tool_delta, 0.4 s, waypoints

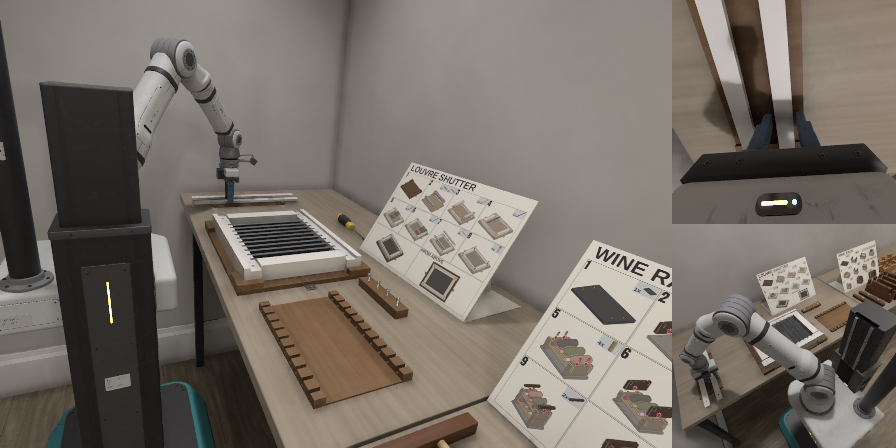R -365 420 1428, 0 100 0, 44 0 -90, 34. Base. Camera 445, 3 32 95, 100 -9 0

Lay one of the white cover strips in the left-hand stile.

R501500502500500499500 B500500500
